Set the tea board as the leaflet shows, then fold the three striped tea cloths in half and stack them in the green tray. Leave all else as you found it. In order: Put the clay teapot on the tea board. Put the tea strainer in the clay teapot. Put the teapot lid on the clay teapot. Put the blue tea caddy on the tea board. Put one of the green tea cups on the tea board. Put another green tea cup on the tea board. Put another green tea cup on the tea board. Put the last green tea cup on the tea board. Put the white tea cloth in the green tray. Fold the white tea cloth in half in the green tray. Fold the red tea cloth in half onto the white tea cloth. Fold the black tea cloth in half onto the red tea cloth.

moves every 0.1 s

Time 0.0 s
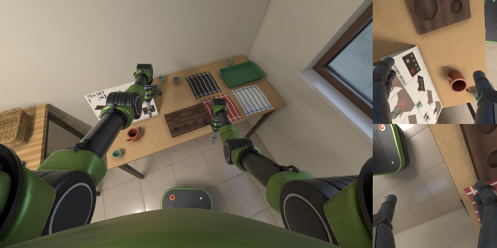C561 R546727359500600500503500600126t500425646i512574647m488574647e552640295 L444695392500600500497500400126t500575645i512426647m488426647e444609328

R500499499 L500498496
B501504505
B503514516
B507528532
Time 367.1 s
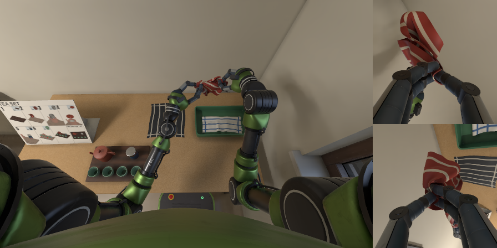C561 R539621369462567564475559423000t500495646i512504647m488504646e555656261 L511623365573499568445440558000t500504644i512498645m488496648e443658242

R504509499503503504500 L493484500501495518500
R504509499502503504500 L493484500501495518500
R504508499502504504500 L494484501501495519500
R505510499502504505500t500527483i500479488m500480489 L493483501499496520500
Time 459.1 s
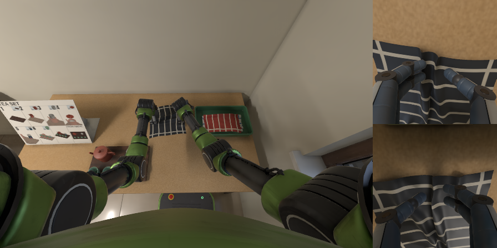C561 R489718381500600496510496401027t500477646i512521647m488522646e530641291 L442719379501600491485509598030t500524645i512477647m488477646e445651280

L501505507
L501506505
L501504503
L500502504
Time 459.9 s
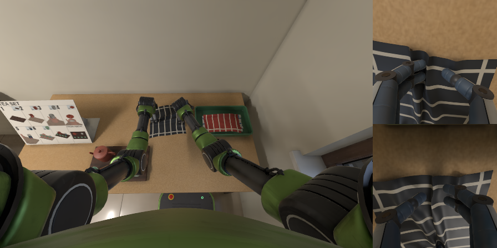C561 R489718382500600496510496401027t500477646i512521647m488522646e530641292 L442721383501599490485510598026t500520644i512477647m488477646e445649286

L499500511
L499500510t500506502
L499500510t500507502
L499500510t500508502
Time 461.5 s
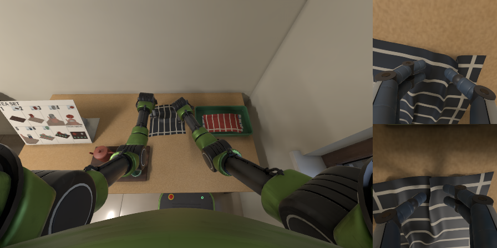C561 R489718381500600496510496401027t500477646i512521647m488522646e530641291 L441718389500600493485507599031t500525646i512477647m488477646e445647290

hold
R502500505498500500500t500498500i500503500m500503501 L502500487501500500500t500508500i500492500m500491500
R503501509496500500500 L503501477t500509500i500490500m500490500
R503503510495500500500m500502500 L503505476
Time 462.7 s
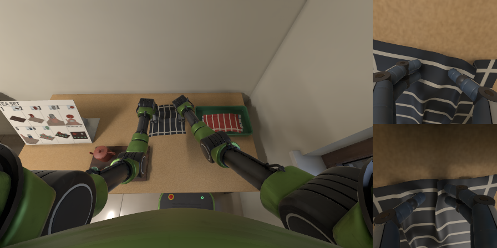C561 R489721385500600492510492401031t500476646i512523647m488524646e528636298 L442721383500600494485506599045t500531645i512469646m488470646e445650284

R501502496499500500500t500503500i500497500 L501501495499500500500t500487497i500510499m500509499
Rt500506498i500495499m500496499 Lt500477493i500517496m500517496
R501501495t500499500i500498500m500498500 L501500495498500500500t500475491i500519495m500519495
Rt500507498i500496499m500496499 L501499496t500482493i500516495m500516495
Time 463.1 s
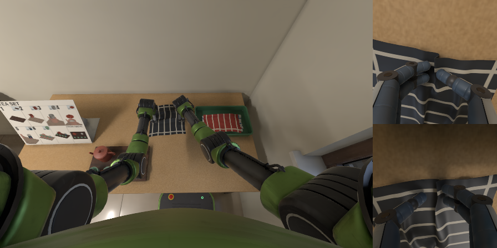C561 R489721384500600492510492401026t500477645i512520646m488520646e528636298 L442722382500600493485507599004t500508638i512487643m488487642e445650283

R501501495498500500500t500502501i500499501m500498501 L501498496t500492498i500508498m500508498
Rt500504499i500497499m500497499 L501498496499500500500t500502503i500500501m500500501
R502500496t500511496i500491497m500492497 Lt500512507i500492504m500492504
R502501496t500501500i500499500m500499500 L501499497499500500500t500517508i500489505m500489505
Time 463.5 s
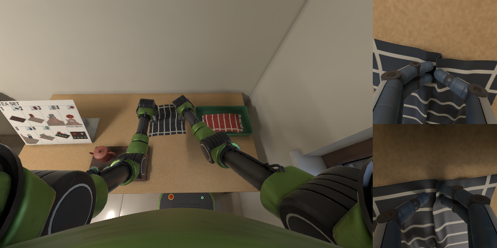C561 R489722383500600490510490401013t500484643i512514645m488515644e528636298 L442722381500600492485508599006t500510641i512487644m488487644e445650282

R501500497499500500500t500508498i500494499m500494499 L501499497499500500500t500513506i500492504m500492504
R501499498499500500500t500515494i500488496m500488496 L501499496498500500500t500507503
R501499497t500521490i500483493m500483493 L501500496t500503502i500501501m500501501
R501499498498500500500t500514493i500487495m500487495 L501501496498500500500t500496499i500505499m500504499
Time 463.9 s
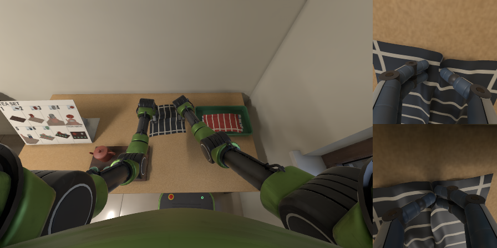C561 R490722383501599489510489401000t500492640i512508643m488509643e528636298 L442721380500600490485510598018t500517645i512482647m488482647e445650283

R501500498t500507498i500493498m500492498 L501502496498500500500t500489496i500509497m500509497
Rt500503500i500497500m500496500 Lt500488495i500510496m500510496
Rt500501501i500499500m500498500 Lt500494498i500505498m500505498
Rt500499501i500500501m500499500 Lt500500501i500501500m500500501
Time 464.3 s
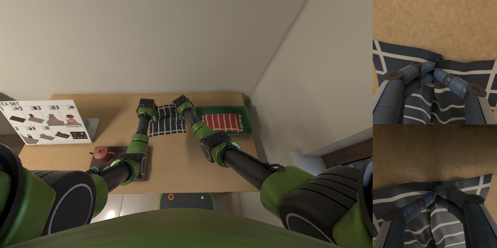C561 R490722382501599488510488401000t500492642i512508644m488509645e528635298 L443722379500599489485511598000t500507641i512491644m488490644e445650282

Rt500498502i500501501m500500501 Lt500503503
Rt500497502i500501501m500501501 Lt500504502i500498502m500497502
Rt500497502i500501501 Lt500503502
R500499499i500501501 L500499499t500503502i500499501
R500497499t500495502i500503501m500503501 L500497500t500505502i500497501m500498501
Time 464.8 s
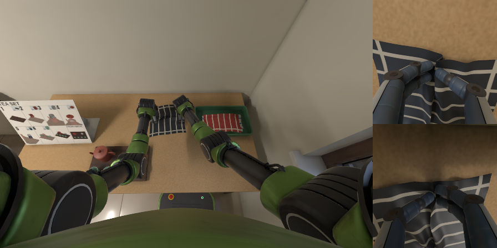C561 R490722382501599488510488401002t500490643i512509646m488509645e528636299 L442722379500599489485511598004t500509643i512488646m488488646e445650283

R500495500t500493502i500506501m500506501 L500495499t500508502i500495501m500496501
R501492501502500500500t500488502i500512501m500512501 L500492499502500500500t500512502i500491501m500492501
R501490503504500500500t500493501i500506500m500506500 L501490497504500500500t500507501i500495500m500495500
R500490506506500500500t500490500i500510500m500510500 L501490496505500500500t500508500i500493500m500493500
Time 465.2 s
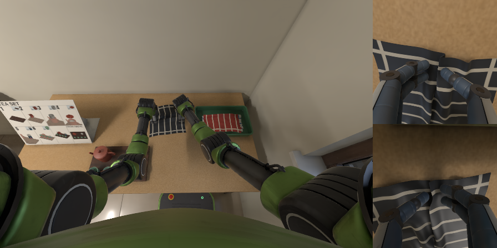C561 R490720383501599489510489401020t500480646i512518647m488518646e528637297 L442720379500600490485510598021t500519646i512481647m488482647e445651281

R500490508506500500500i500507500 L501491495505500500500
hold
R500496503
hold
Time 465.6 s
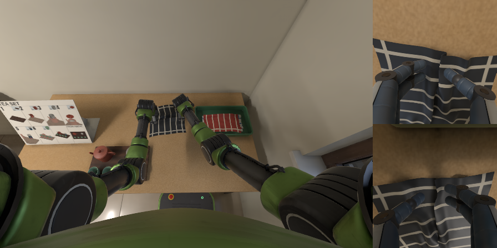C561 R489718385501600494510494401033t500474645i512524647m488524646e529637297 L442718378500600494485505599030t500524645i512477647m488477647e445652278

hold
hold
R501500499
R501504499501500500500 L501503499502500500500
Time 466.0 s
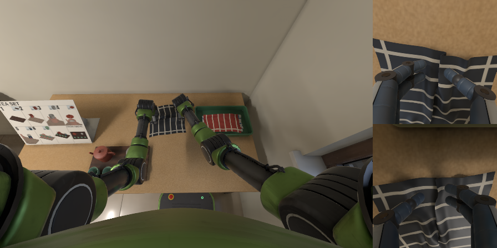C561 R489718385501600494510494401034t500474645i512525647m488525646e529637296 L442718378500600495485505599030t500524645i512477647m488477647e445652277

R501508500 L501507499
R501509500 L500509499502500500500
R500508500 L500508499
R500506499 L500506500
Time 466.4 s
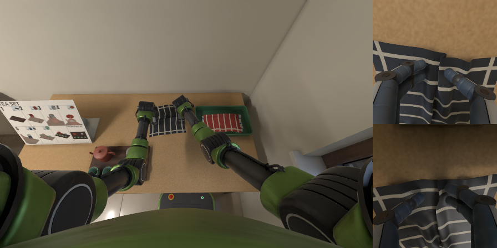C561 R489721386501600495510495401034t500474645i512525647m488525646e528636297 L442721378500600496485504599030t500524645i512477647m488477647e445652277

R501505499 L501505499
hold
hold
hold
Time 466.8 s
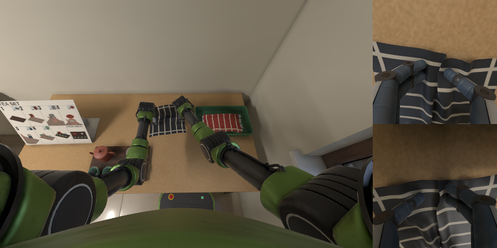C561 R489721386500600496510496401033t500475645i512525647m488525646e528636298 L442722379500600497485503599030t500524645i512477647m488477647e445652277

R501501498t500499501
Rt500503501i500497500m500497500 Lt500497501i500503500m500503500
Rt500506499i500494499m500495499 Lt500495499i500505499m500505499
Rt500502500i500497500m500497500 Lt500498500i500503500m500503500
R501502497t500508498i500494499m500495499 L501502498t500491497i500507498m500506498
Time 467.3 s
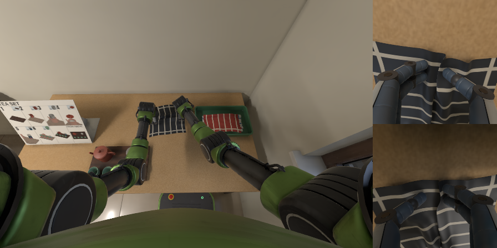C561 R489721386500600496510496401026t500477645i512521646m488521646e528636298 L442722379500600497485503599024t500522645i512480646m488481646e445652277

Rt500517494i500488496m500488497 Lt500483494i500512496m500512496
Rt500527488i500480492m500480493 Lt500474488i500520492m500519492
Rt500524488i500480492m500480492 Lt500478489i500519493m500518493
Rt500515493i500486495m500486495 Lt500485492i500515494m500514495
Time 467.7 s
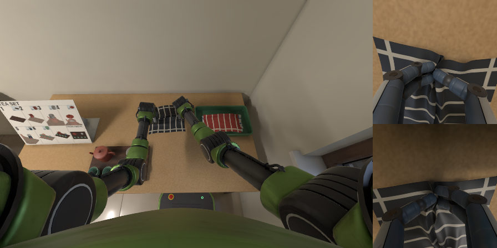C561 R489722386501600495510495401000t500494639i512509642m488510643e528636298 L443722379500600497485503599000t500506639i512492643m488492642e445652277

Rt500512495i500489497m500488496 L500500499t500487494i500513495m500512496
R501500499t500514493i500487495m500486495 Lt500486493i500514494m500513495
Rt500517491i500484493m500484493 L500501499t500483492i500515494m500514494
Rt500518490m500483492 Lt500483491i500516493m500515493
Lt500482490i500517492
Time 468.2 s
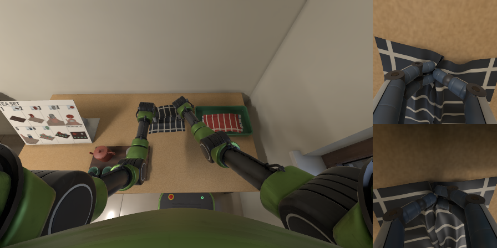C561 R489722386501600495510495401000t500494640i512508643m488510644e528636298 L442722379500600497485503599000t500505640i512492644m488493643e445652277

Rt500519490 Lt500482490m500516493
Ri500484492
Lm500516492
Ri500483492m500482492 Lt500481490i500518492
Rt500519489 Lt500481489
Li500518491
Lm500517492
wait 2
L500501498t500480489i500519491m500517491
R501498499 L500500498
R501497499 L500498498
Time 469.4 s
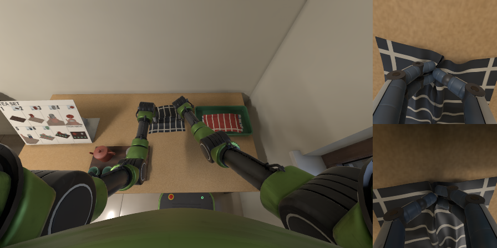C561 R489722386501600495510495401000t500494641i512508644m488510644e528636299 L442722379500600497485503599000t500505641i512493645m488494644e445652278

R501495499 L500497498t500480488i500519490
R501493499 L500494498m500518491
R500490499i500483492 L500492499i500517491
R500488499 L500490499
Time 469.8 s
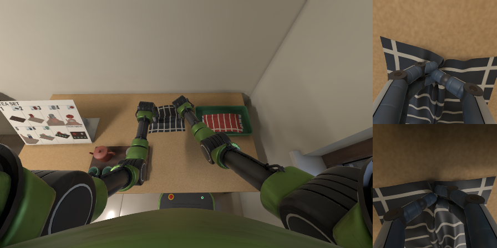C561 R489720386501600495510495401000t500494641i512508644m488510644e528637297 L443720378500600497485503599000t500502640i512496643m488497643e445652277

R500487499 L501488499t500482489
R501486499 L501486499
R501485499 L501485499
R501484499 L500484499
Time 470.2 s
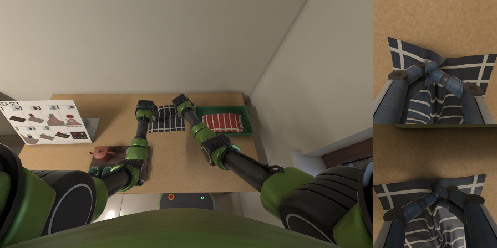C561 R489716386501600495510495401000t500494641i512508644m488510644e529638296 L443716378500600497485503599000t500502640i512496643m488497643e445653276

R501484499 L500484499
L500488499
R501493499
hold
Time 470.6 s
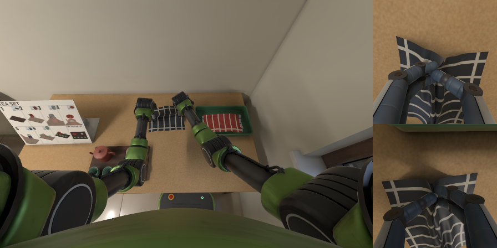C561 R489713386501600495510495401000t500494641i512508644m488510644e529639295 L442713378500600497485503599000t500502640i512496643m488497643e445653276

hold
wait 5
R501498499 L501498499
R501497499 L501496500
R501494498501500500500 L501494500501500500500
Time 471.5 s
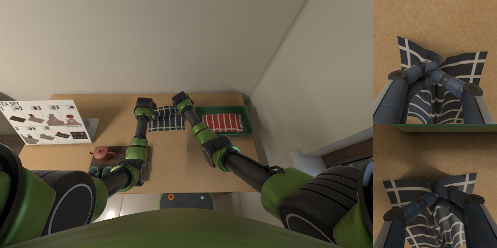C561 R489712386501600495510495401000t500494641i512508644m488510644e529639295 L443712378500600497485503599000t500502640i512496643m488497643e445653276

R501491498501501500500 L501491500
R500488497502501500500 L501488500501499500500
R500486497502502500500 L501486501501499500500
R500484497502502500500 L501484502
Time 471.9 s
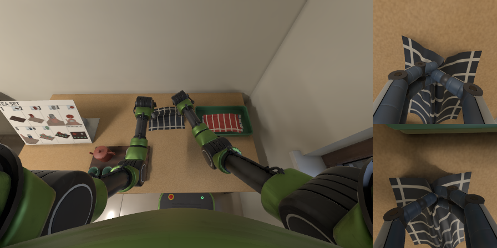C561 R489709385501600497509497400000t500494641i512508644m488510644e530640293 L443709379500600498485502599000t500502640i512496643m488497643e445653276

R501483497502502500500m500482491 L502483502501499500500
R501482497502502500500t500519489i500483492 L502482501
R501482497502502500500 L502481501502499500500
R501481497502502500500t500519489 L501481501
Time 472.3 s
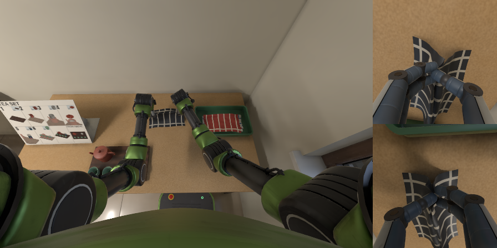C561 R489704385500600499507499400000t500495640i512508644m488508644e531642291 L443704380501600499484501599000t500502640i512496643m488497643e445653276

R501481497502502500500i500482491m500483492 L501481501502500501500
R501481498502502500500 L501481501502500501500
R502481498502503500500 L502481501502500500500
R502481498502503500500 L502481501502499500500
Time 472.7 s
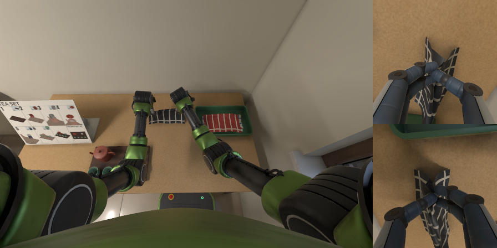C561 R489698384500600501504501400000t500495640i512508644m488508644e531643289 L443698380500600501483499599000t500502640i512496643m488497643e445653276

R502481497502502500500 L502481501502499500500
R502482497502502500500 L502481501502499500500
R502482497502502500500 L502481501503499500500
R502482498502502500500 L501482501
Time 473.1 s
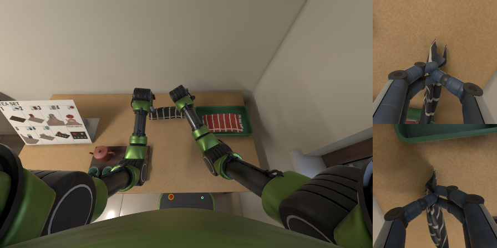C561 R490692384500600504502504400000t500495640i512508644m488507644e531643288 L444692381500600504482497598000t500502640i512496643m488497643e445653277

R502482498502502500500 L501483501502500500500
R502484498502502500500 L501485501502500500500
R501486498 L501486501
R501489498501501500500 L501488500
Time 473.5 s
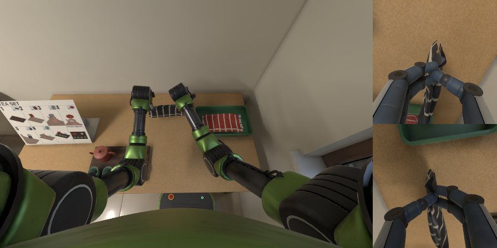C561 R490687383500600506500506400000t500495640i512508644m488507644e531644287 L444687382500600506482494598000t500502640i512496643m488497643e446652277

R501491499501501500500 L501490500501499500500
R501493499 L501492499
R501494499501501500500 L501494499
L501496499
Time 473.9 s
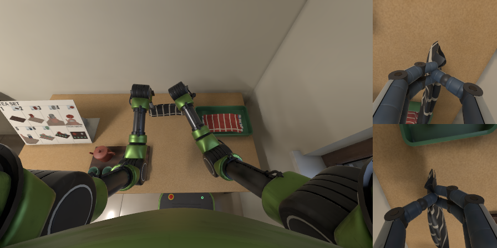C561 R490684383500600507499507400000t500495640i512508644m488507644e531644287 L444685382500600507481494598000t500502640i512496643m488497643e446652277

hold
hold
hold
hold
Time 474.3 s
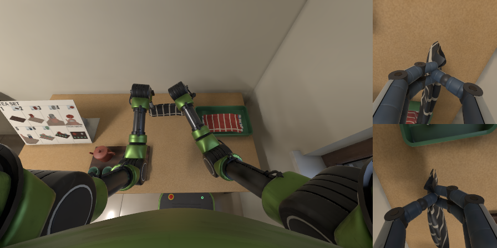C561 R490684383500600507498507400000t500495640i512508644m488507644e531644287 L444684382500600507481494598000t500502640i512496643m488497643e446652277

hold
hold
hold
hold
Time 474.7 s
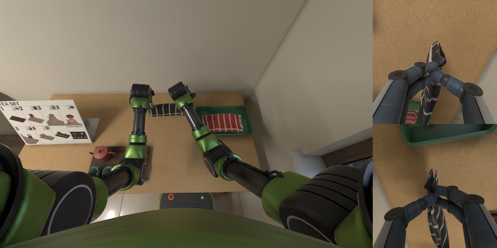C561 R490684383500600507498507400000t500495640i512508644m488507644e531644287 L444684382500600507481494598000t500502640i512496643m488497643e446652277

hold
hold
hold
hold
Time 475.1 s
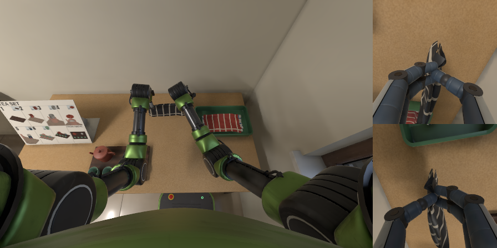C561 R490684383500600507498507400000t500495640i512508644m488507644e531644287 L444684382500600507481494598000t500502640i512496643m488497643e446652277

hold
hold
hold
hold
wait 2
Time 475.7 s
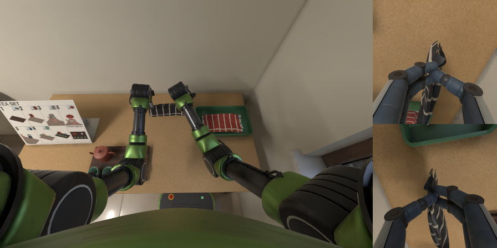C561 R490684383500600507498507400000t500495640i512508644m488507644e531644287 L444684382500600507481494598000t500502640i512496643m488497643e446652277

hold
hold
hold
hold
hold
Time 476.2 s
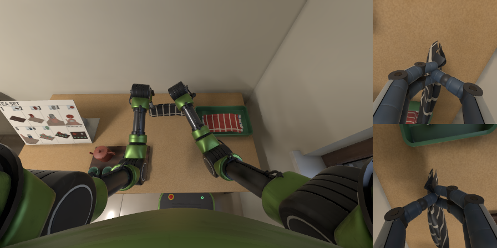C561 R490684383500600507498507400000t500495640i512508644m488507644e531644287 L444684382500600507481494598000t500502640i512496643m488497643e446652277

hold
hold
hold
hold
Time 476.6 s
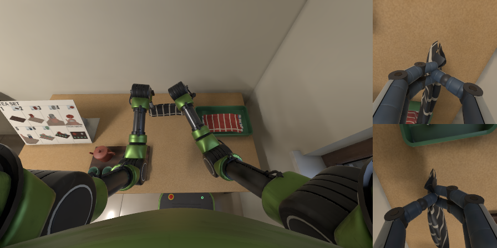C561 R490684383500600507498507400000t500495640i512508644m488507644e531644287 L444684382500600507481494598000t500502640i512496643m488497643e446652277

hold
hold
hold
hold
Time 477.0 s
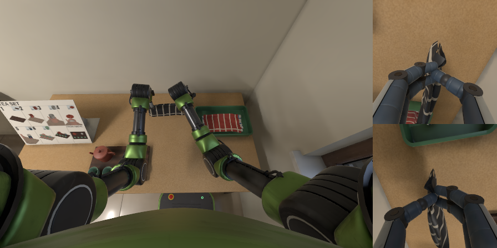C561 R490684383500600507498507400000t500495640i512508644m488507644e531644287 L444684382500600507481494598000t500502640i512496643m488497643e446652277

hold
hold
hold
hold
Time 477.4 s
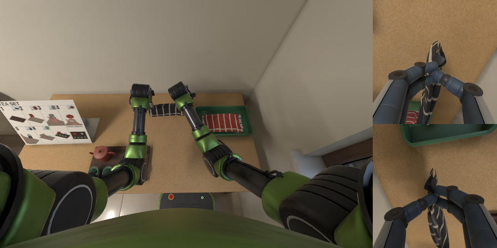C561 R490684383500600507498507400000t500495640i512508644m488507644e531644287 L444684382500600507481494598000t500502640i512496643m488497643e446652277

hold
hold
hold
R502498499 L502498500
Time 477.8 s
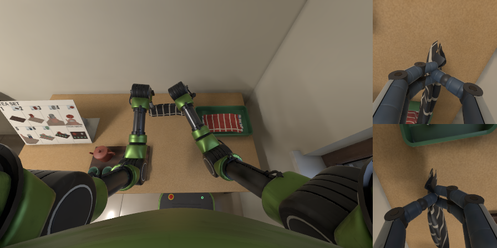C561 R490684383500600507498507400000t500495640i512508644m488507644e531644287 L444684382500600507481494598000t500502640i512496643m488497643e446652277

R503496499 L503496500501501501500
R506494500 L505494500
R508492500501500500500 L507492500
R510489501501501500500 L510489501501501500500
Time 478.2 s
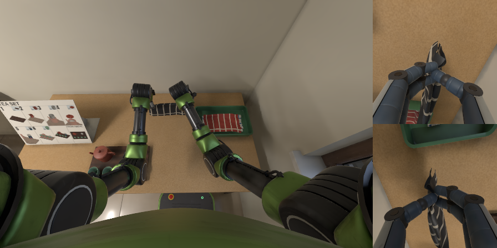C561 R491683384500600507498507400000t500495640i512508644m488507644e532644287 L446683382500600507482493598000t500502640i512496643m488497643e446652277

R512487501502501500500 L512487502
R514485502502501499500 L515485503502501500500
R517484503502501499500 L518484503502501500500
R521483503502501499500 L522483504502501500500
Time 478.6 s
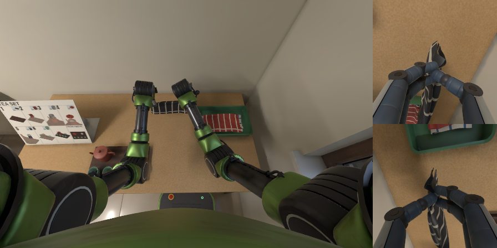C561 R495679385501600509497509400000t500495640i512508644m488507644e533645287 L450679384500600509483491598000t500502640i512496643m488497643e447652279

R525484504502502499500 L526484505502502500500
R530488505502502499500 L530487506502502500500m500515492
R533491506503503499500 L533491506503502500500
R535494506503503499500 L535494506503502500500
